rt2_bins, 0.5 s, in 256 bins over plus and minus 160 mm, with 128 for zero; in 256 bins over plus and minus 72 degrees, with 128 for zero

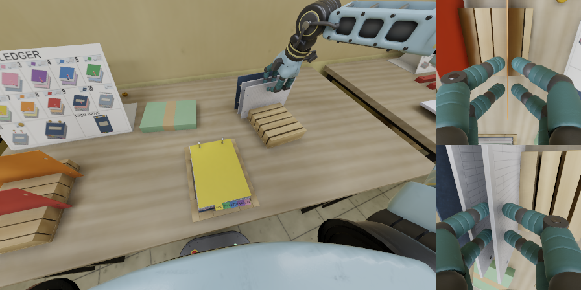R 572 -298 142, 31 5 -95, -94 -15 -31, 12, tips 18 -27 131, 19 1 127, -19 2 127, -19 -27 131. L 393 485 180, 0 0 -100, 100 4 0, 6, tips 18 11 131, 19 -11 131, -19 -12 131, -19 11 131. Base. Camera 126 -12 446, 58 -11 -80, -18 -98 0

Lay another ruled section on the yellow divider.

0 128 128 128 128 128 128 254 128 138 129 128 125 125 128 124 124 128 135 129 128 128 128 128 128 128 240 128 128 128 128 128 128 128 128 128 128 128 128 128 128 128
